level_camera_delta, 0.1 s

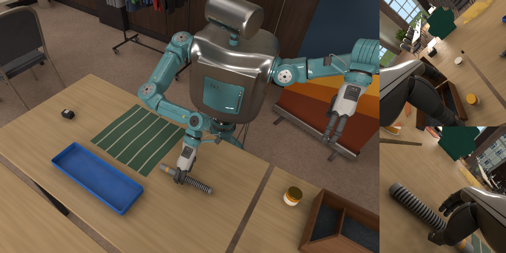R 14 822 493, -4 100 -6, -49 -7 -87, 47, tips 15 16 125, 21 78 126, 4 78 126. L 434 519 488, 0 100 -1, 41 1 91, 96, tips 15 12 123, 21 -106 124, 4 -106 125. Base. Camera 1691, 3 74 67, 100 -4 0

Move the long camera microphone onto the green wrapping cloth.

R500508500500500500501t500499500i500500500m500500500 L500500500m500500500
